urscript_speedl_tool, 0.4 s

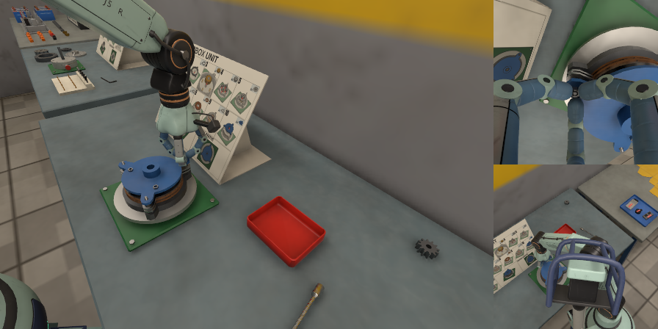R -142 378 490, 0 100 0, -81 0 -59, 9, tips 0 -13 133, 11 6 133, -11 6 132. Base. Camera 465, 2 62 78, 100 -3 0

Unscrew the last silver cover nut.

speedl(in_tool([-0.001, -0.001, 0.003, 0.00, 0.00, 2.03]), a=5)
rq_move(230)
set_thumb([0.000, 0.000, 0.000])
set_index([0.000, 0.000, 0.000])
set_middle([0.000, 0.000, 0.000])
set_base([0.000, 0.000, 0.000])
